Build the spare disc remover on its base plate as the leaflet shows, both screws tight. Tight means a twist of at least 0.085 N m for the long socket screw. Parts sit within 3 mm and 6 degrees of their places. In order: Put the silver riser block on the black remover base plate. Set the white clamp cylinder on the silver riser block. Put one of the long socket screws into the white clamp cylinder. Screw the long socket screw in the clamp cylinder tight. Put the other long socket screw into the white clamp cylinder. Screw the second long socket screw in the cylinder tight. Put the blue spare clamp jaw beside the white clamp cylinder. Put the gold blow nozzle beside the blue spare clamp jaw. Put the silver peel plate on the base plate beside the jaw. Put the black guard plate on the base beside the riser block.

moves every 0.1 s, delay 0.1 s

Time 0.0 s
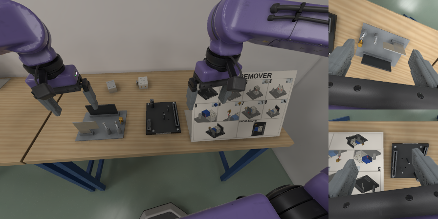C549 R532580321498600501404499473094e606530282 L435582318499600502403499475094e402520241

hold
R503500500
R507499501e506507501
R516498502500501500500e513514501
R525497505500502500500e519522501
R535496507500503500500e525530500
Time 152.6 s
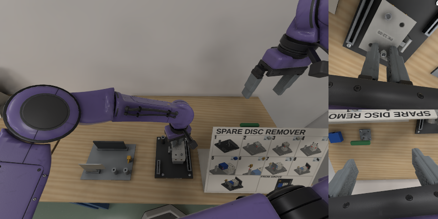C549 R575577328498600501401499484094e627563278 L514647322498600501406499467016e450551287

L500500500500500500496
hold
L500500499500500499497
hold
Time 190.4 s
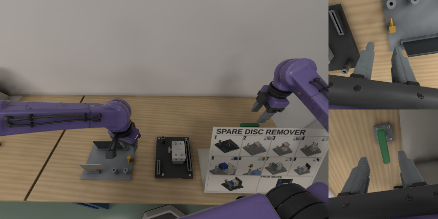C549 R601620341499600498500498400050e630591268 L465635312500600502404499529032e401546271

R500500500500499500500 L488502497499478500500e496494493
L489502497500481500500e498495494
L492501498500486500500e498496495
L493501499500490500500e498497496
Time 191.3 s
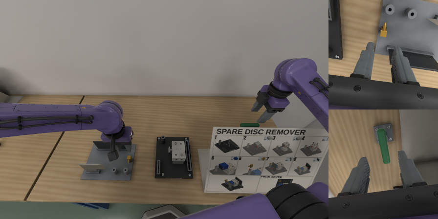C549 R601620341499600498501498400050e630591268 L460636311500600502400500502032e399543268

Re502490498
Re503487496
Re503485496
Re503485496
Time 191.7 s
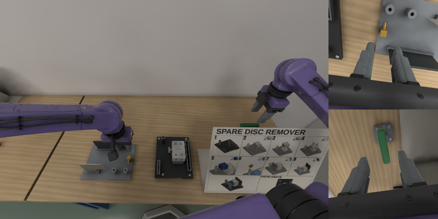C549 R601621341499600498501498400050e631588267 L461636311500600502400500502032e399543268

Re503484496
hold
Re502488497
Re502488498
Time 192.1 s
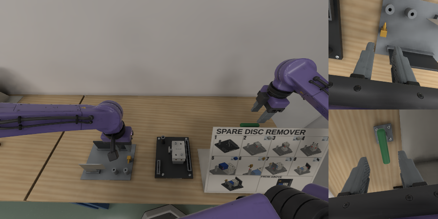C549 R601621341499600498501499400050e632583266 L461636311500600502400500502032e399543268

Re502486497
Re502488498
Re501488497 Le500499500
Re501488497 Le500500499
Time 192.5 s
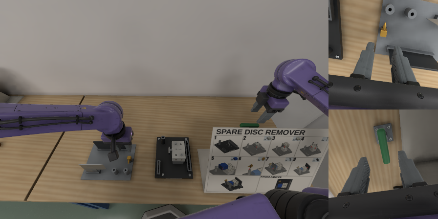C549 R601621341499600498501498400050e632579265 L461636311500600502400500502032e399543268

Re500488497
Re500488497 Le500499499
Re499487498
Re499486498
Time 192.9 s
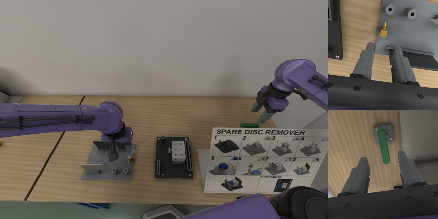C549 R601621341499600499501499400050e632575265 L460636311500600502400500502032e399543268

Re499485498
Re499484497 L500499500
Re499484497
Re498481497
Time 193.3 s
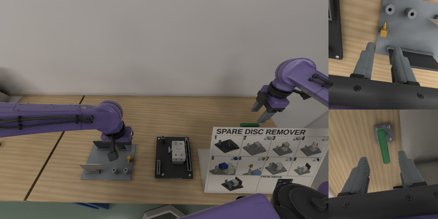C549 R601620341499600498501498400050e632569264 L461636311500600502400500502032e399543268

Re497479498
Re496475497
Re494472499
Re493469497
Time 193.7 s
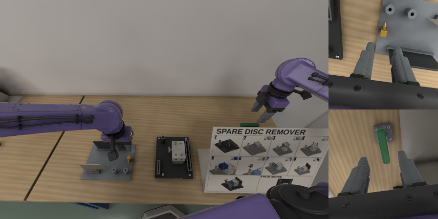C549 R601621341499600498501498400050e630562263 L461636311500600502400500502032e399543268

Re493473498
hold
hold
hold
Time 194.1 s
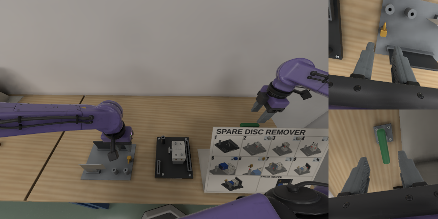C549 R601621341499600498501498400050e629555263 L461636311500600502400500502032e400543268

hold
R500502500500500500484
R499504500e502506500
R499508500e503509500
R500512500e503510501
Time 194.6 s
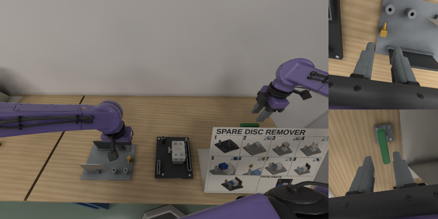C549 R601621341499600499501499400034e629556263 L461636311500600502400500502032e399543268

R501517500e504513500
R501522499e504515501
R500525499e504518502
R499526500e504517502
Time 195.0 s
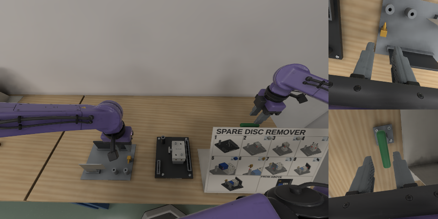C549 R601627341499600499501499400034e630561264 L461636311500600502400500502032e399543268

R498526500e503516503
R498524500501501500500e502514503
R499521499
R500517499
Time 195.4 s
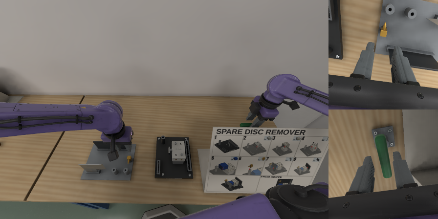C549 R601636341499600499500499400034e631566265 L461636311500600502400500502032e399543268

R500513499
R500510499
hold
hold
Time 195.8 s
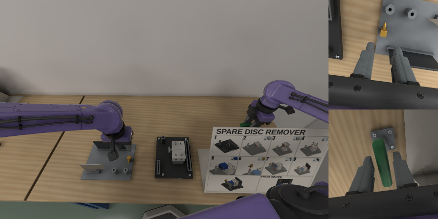C549 R601641341499600499500499400034e631567265 L461636311500600502400500502032e399543268

hold
hold
R500500500500500500466
hold
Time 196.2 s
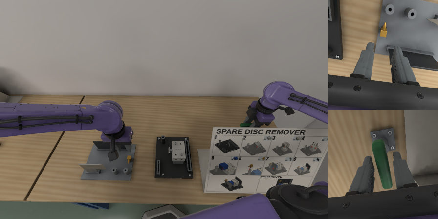C549 R601641341499600499500499400017e631567265 L461636311500600502400500502032e399543268

hold
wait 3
R499498500
R499496500
R499491500
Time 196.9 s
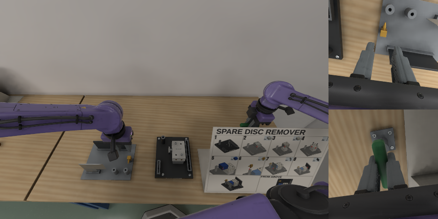C549 R600640341499600499500499400017e631567265 L461636311500600502400500502032e399543268

R500486500
R501480500
R501475500e501502496
R501470500
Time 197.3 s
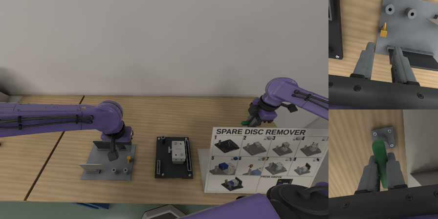C549 R601635341499600499500499400017e631566264 L461636311500600502400500502032e399543268

R500466500
R496464501e501507501
R492463501e501512505
R485463502e500516512
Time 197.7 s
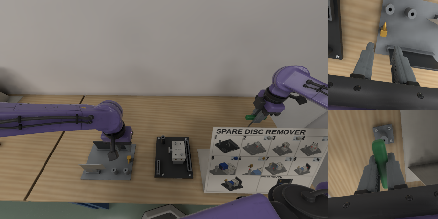C549 R600623341499600500500500400017e632568264 L461636311500600502400500502032e399543268

R482463501e499515515
R479464501e498514519
R478465500500499500500e497512520
R475471498500494500500
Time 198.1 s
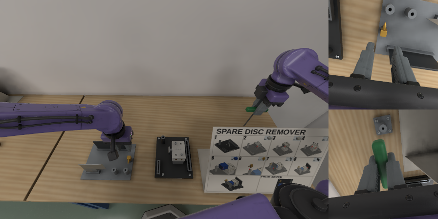C549 R593610341499600500500500400017e631573269 L461635311500600502400500502032e399543268

R471479497500489500500
R466488497499483500500
R463493498499480500500
R460498498499478500500
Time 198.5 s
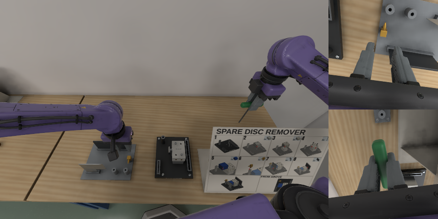C549 R583604341500600499516499401017e629575276 L461636311500600502400500502032e399543268

R460500498500478500500
R460500498500478501500
R461500497500478501500e489501523 Le500500500
R461500497500477501500
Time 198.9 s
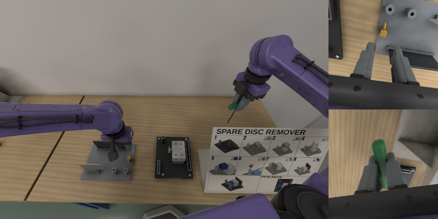C549 R569605340500600499542499409017e625577285 L461636311500600502400500502032e399543268

R461500497500477500500
R461501497500477500500
R461500498500478500500
R461500499500478500500
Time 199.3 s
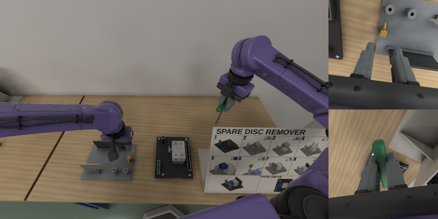C549 R556605339500600498564499423017e620577294 L461636311500600502400500502032e399543268

R462499499500478501500
R463500499500478501500
R464500498500478501500
R464502493501479500500
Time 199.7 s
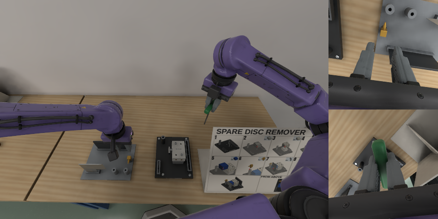C549 R545605339500600498580499440017e615578300 L461636311500600502400500502032e399543268

R463503488501480500500
R463506482501481500500
R464508479500482500500
R466510477500482500500
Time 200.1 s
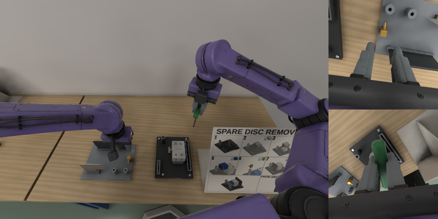C549 R531606334501600499593499463017e606579309 L461636311500600502400500502032e399543268

R468511478500483501500
R469511479500483501500
R471510481499484501500e477512514
R476511484500486500500
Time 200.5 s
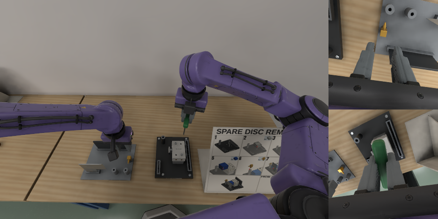C549 R521610328501600499598499480017e600580313 L461636311500600502400500502032e399543268

R481512487500489500500
R488513491
R493513495
R498511498
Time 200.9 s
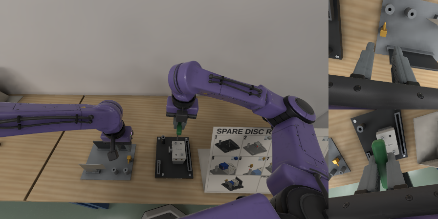C549 R515614323501600499600499492017e595584316 L461635311500600502400500502032e400543268

R499508500
hold
hold
R500500500
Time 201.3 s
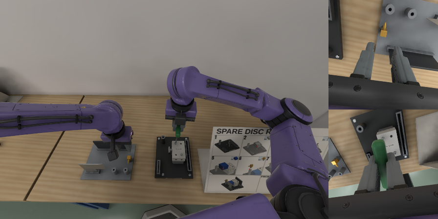C549 R515616323501600499600499492017e594586316 L461635311500600502400500502032e399543268

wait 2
Re503495499
Re505483499 Le499501501
Re507470498
Re509463497 Le500502500
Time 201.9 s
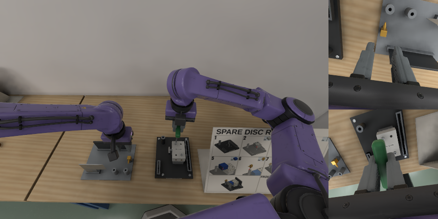C549 R515617323501600499600499492017e595582315 L461636311500600502400500502032e399543268

Re508461495
Re508460493
Re506460492
Re503460491
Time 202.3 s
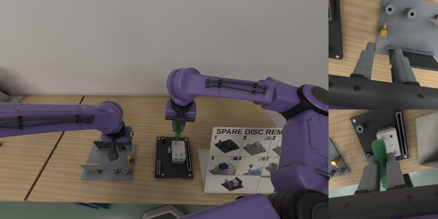C549 R515617323501600499600499492017e597572314 L461636311500600502400500502032e399543268

Re501460490
Re498459489
Re496458487
Re494458486
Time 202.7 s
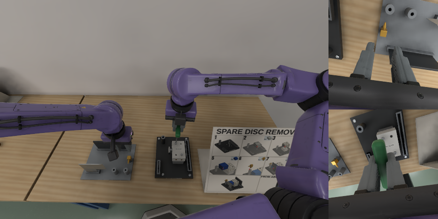C549 R515617323501600499600499492017e597555310 L461636311500600502400500502032e399543268

Re492458484
Re489457482
Re487459481
hold
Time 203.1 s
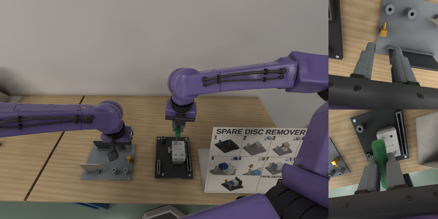C549 R515617323501600499600499492017e595544306 L461636311500600502400500502032e399543268

Re494485492
hold
hold
hold
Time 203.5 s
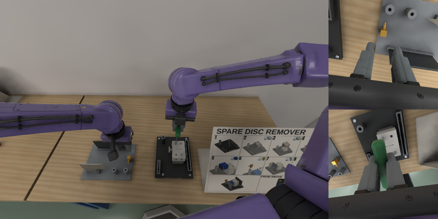C549 R515617323501600499600499492017e593537303 L461635311500600502400500502032e399543268

hold
R499502500
R499504500
R499506500
R500507501
